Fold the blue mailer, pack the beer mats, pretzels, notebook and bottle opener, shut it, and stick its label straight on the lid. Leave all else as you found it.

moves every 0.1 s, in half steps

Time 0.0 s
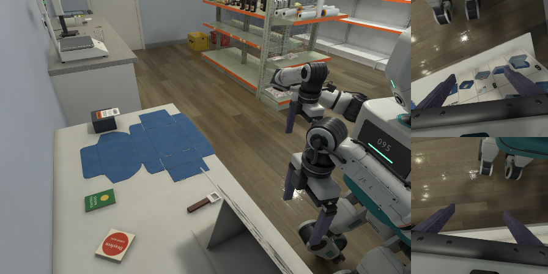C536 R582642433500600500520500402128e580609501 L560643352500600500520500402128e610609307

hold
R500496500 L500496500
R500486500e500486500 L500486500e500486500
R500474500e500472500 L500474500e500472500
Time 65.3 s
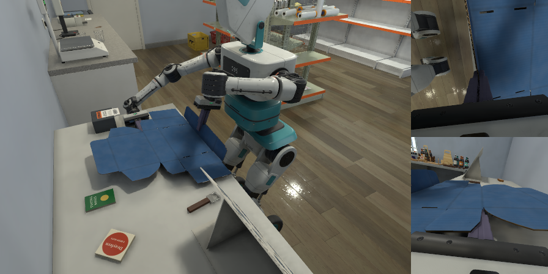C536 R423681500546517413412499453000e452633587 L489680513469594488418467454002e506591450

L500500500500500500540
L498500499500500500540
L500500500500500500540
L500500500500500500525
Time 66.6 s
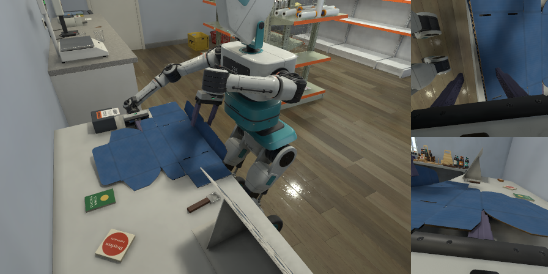C536 R423681500546517413412499453000e452633587 L491672514469594488418467454085e507587450

L511440501
L507438499502496501500
L503436499504490502500
L499434497504484502500
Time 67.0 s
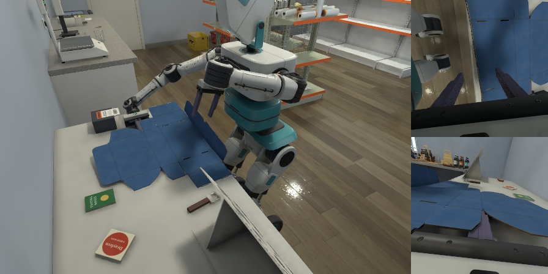C536 R423681500546517413412499453000e452633587 L493658514468594489420467450085e510580448

L496438495505482503500e515466492
L494460494506480506500
L494484494506480506500
L494496494506480506500
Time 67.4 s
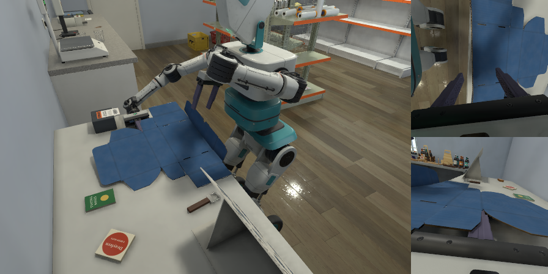C536 R423681500546517413412499453000e452633587 L492649513467594488429467438085e512575446

L494498494506480506500
L492498493507478504500
L489498492507478504500
L489498492506480506500
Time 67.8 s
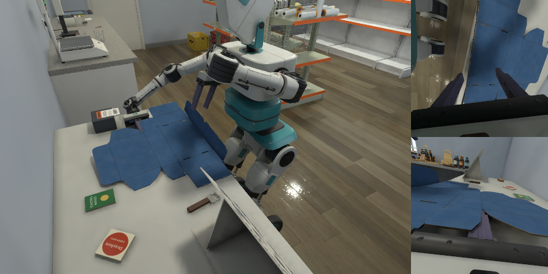C536 R423681500546517413412499453000e452633587 L490648511466593487442468425085e513575445

L489498492506480506500
L489498492508478507500
L487500491508478507500
L487500491506480506500
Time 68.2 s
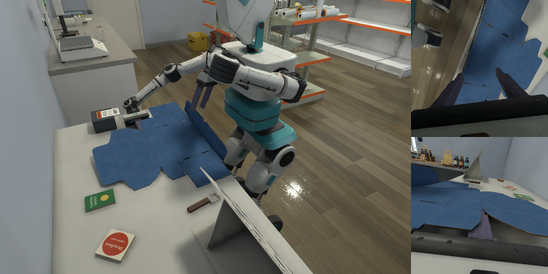C536 R423681500546517413412499453000e452633587 L487648509464592487456470415085e513575444

L484498491506480506500
L485498494506478506500
L485500494507478504500
L487502495507480504500
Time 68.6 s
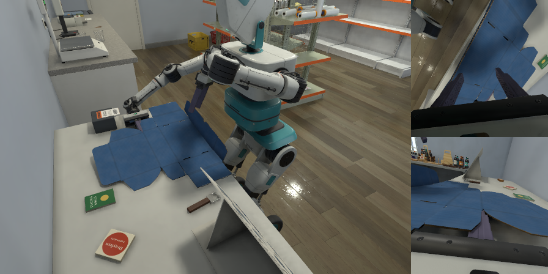C536 R423681500546517413412499453000e452633587 L484648508463591485472474408085e513575443

L489504494508480507500
L490506493508480507500
L490508493506480506500
L489508494506478506500
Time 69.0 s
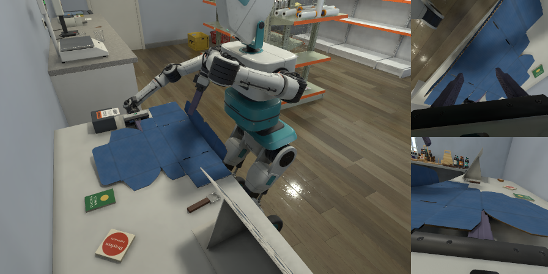C536 R423681500546517413412499453000e452633587 L482649506461591484488478403085e513576442

L489510494506478506500
L490514493506480506500e500502500
L492518493509480505500e500502500
L491518495509478505500e497508501
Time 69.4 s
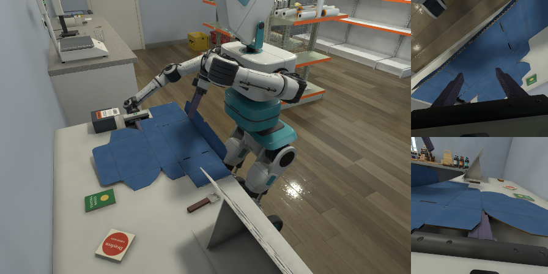C536 R423681500546517413412499453000e452633587 L479652505460590483506483402085e513577443

L491522495506478506500
L491524495506480506500
L490522493506480506500
L489524492508480507500
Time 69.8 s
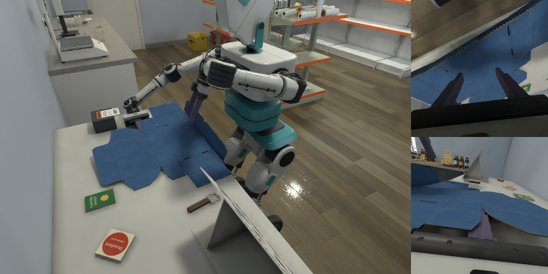C536 R423681500546517413412499453000e452633588 L477657503459589480523489403085e512580444

L489528492506480506500
L486536492507480504500
L483544493507482504500
L483550493506482506500
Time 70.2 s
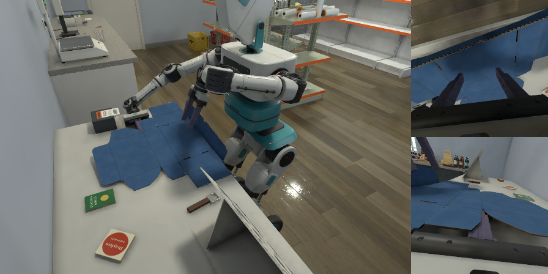C536 R423681500546517413412499453000e452633588 L474665502459589479537495407085e510585444

L485552494504484505500
L490546497505488503500
L495536497504492502500
L496520498
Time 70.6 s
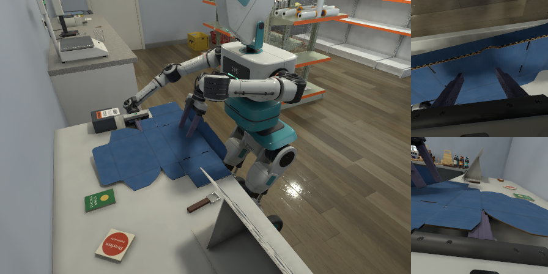C536 R423681500546517413412499453000e452633588 L472675501459589478547499412085e508592445

Le500496504
hold
hold
hold
L503502499
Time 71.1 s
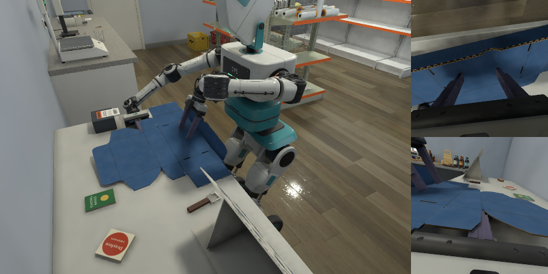C536 R423681500546517413412499453000e452633588 L471676501459589478547499412085e508591445

L503504499
L503506499
L501508498
L500508500
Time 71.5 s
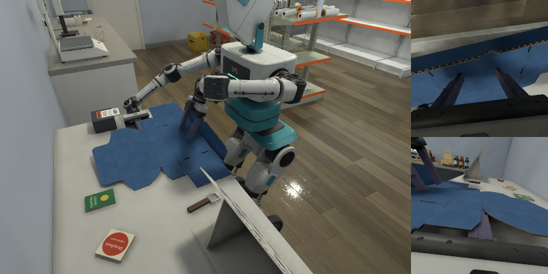C536 R423681500546517413412499453000e452633588 L472677500459589478547499412085e508592445

L500510500
L500510500
L500508500
L500506500
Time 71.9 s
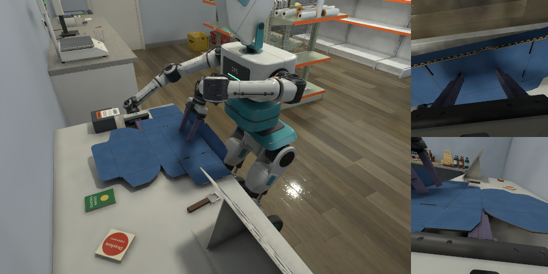C536 R423681500546517413412499453000e452633588 L472679500459589478547499412085e507593445

L500506500
L500506500
L500506500
L500508500
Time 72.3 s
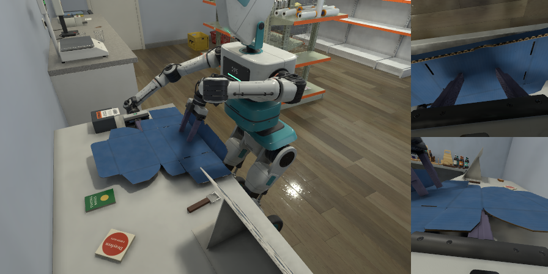C536 R423681500546517413412499453000e452633588 L472680500459589478547499412085e507594445

L500510500
R502498501 L502510501
L502508501500498500500
R502498501 L502508501
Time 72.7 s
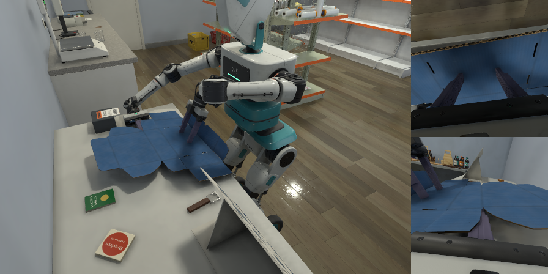C536 R424681501546517413412499453000e452633588 L472682500459589478547499412085e507595446

R504498502 L500510500500500500500
R505498503 L500512500
R505498503 L500514500
R505498503 L500514500
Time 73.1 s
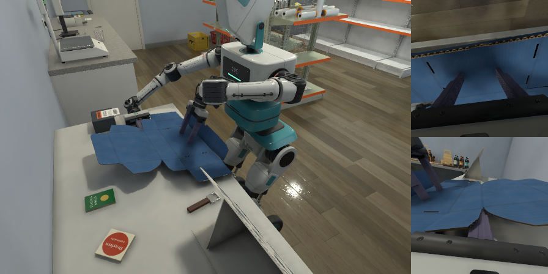C536 R424681501546517413412499453000e452633590 L472683501459588478547500412085e507596446

R504496502 L501514498
L501514498
R503496499
hold
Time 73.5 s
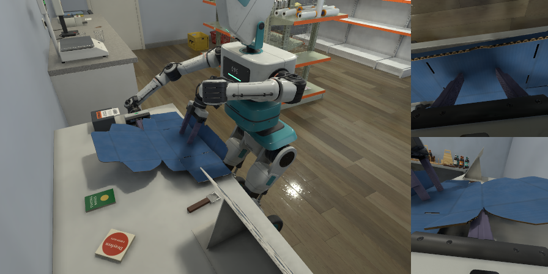C536 R425681502546517413412499453000e452633591 L472684501459588478547500412085e507596446

hold
hold
L501514498
L501518498
L501520498
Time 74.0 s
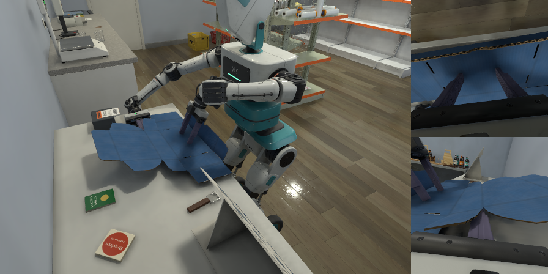C536 R425681502546517413412499453000e452633591 L472684501458588478547500412085e507596446

L501520498
L501522498
hold
L503522499
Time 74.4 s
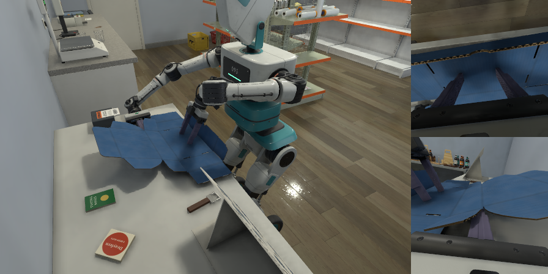C536 R425681502546517413412499453000e452633591 L472684501458588478547500412085e507597446

hold
L503522499
hold
L503522499
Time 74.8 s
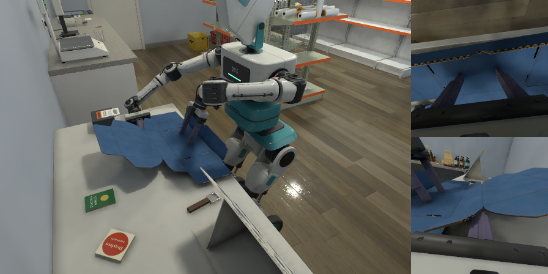C536 R425681502546517413412499453000e452633591 L472684501458588477547500412085e506597446

hold
hold
hold
L503526499
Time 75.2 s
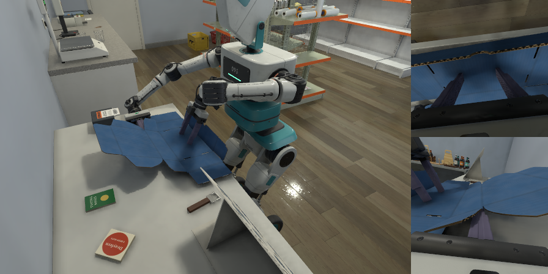C536 R425681502546517413412499453000e452633591 L472685501458588477547500412085e506597446

L502532501
L504532502
L504530502
L504530502
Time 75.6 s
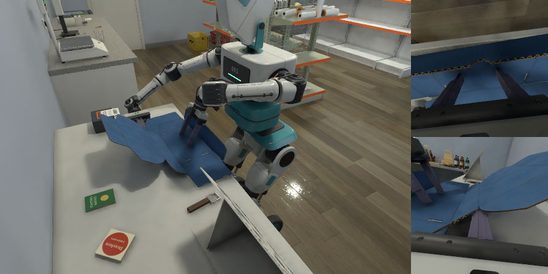C536 R425680501546517413412498453000e452632591 L472686500457588477547500412085e506598447

L504532502
L504534502
L504536502
hold
L504538502
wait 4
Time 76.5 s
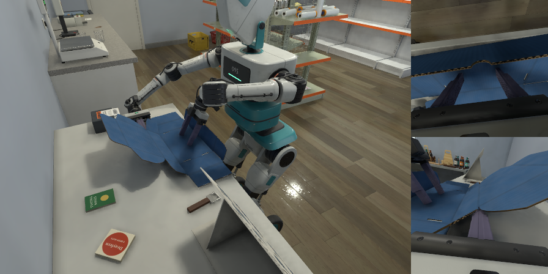C536 R425680501546517413412498453000e452632591 L472686500457587477547500412085e506598447

R502498501501498503500
R505496503500496504500
R507494504501494507500
R509492505501494512500
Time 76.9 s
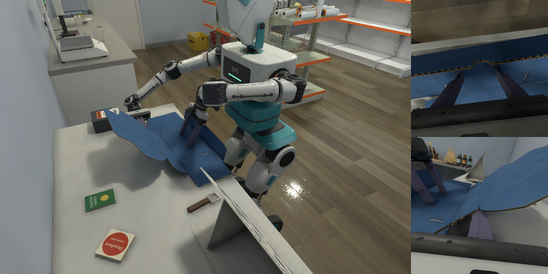C536 R426679502548519414414494450000e452631592 L472686500457587477547500412085e506598447

R512490504500492513500
R512488504500490513500
R510490503499490515500
R508490502497492514500
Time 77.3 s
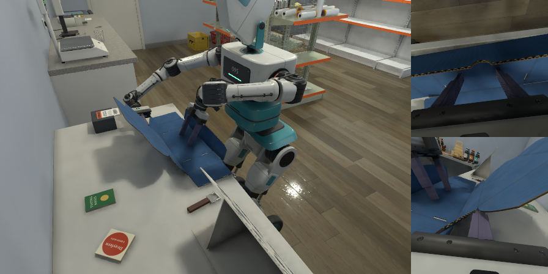C536 R429676503551524417418483445000e451628595 L472686500457587477547500412085e506598447

R508492502497492514500
R508492502496492516500
R508496502496494516500
R507498504495494513500
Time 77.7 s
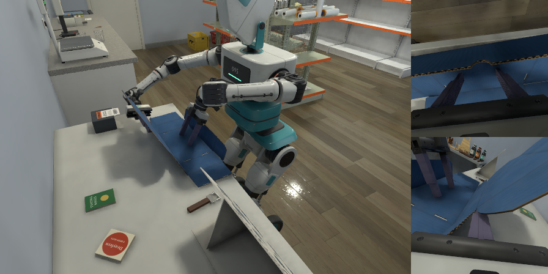C536 R430674504552528419424472442000e451625597 L472686500457587477547500412085e506598447

R505498503495492513500
R505498503496492516500e499484506
R507498504496494516500
R509498505495494513500
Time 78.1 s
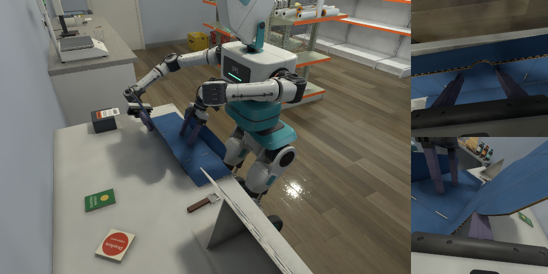C536 R432673504552531421431461439000e451623599 L472686500457587477547500412085e506598447

R507498504495492513500
R507498504494492515500
R509498505494492515500
R509498505494492515500
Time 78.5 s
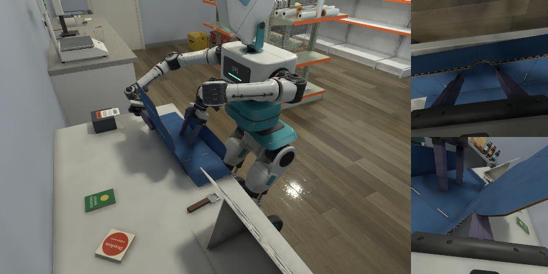C536 R434672505553534422440450437000e452621601 L472686500457587477547500412085e506598447

R509500505492492514500
R511500506493494512500
R511502508493494512500
R513504509492494514500
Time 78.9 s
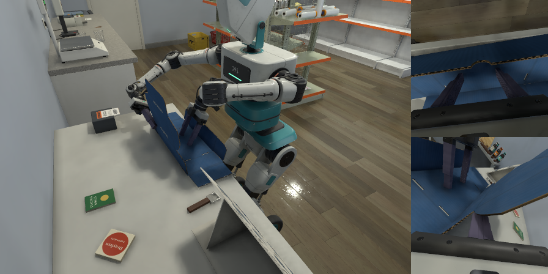C536 R436671506552536423449440438000e453621605 L472686500457587477547500412085e506598447

R513504509493494512500
R515504510494494511500
R511504508495496509500
R507504508496496507500
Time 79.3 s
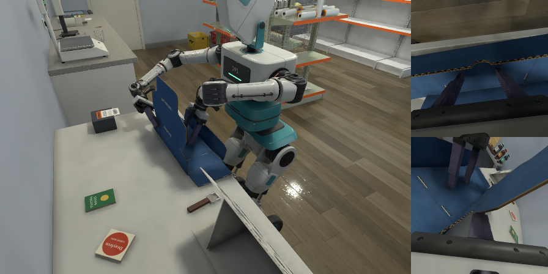C536 R438670507551537422457433440000e454620609 L472686500457587477547500412085e506598447

hold
R502506505
hold
hold
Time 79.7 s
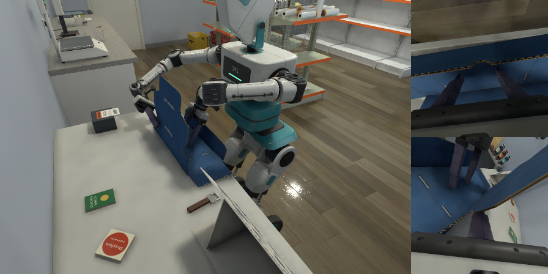C536 R439670508551537422458432440000e455620610 L472686500457587477547500412085e506598447

hold
L504534500502500496500
L504532500501500498500
L504528502499500502500
L504528502497500505500
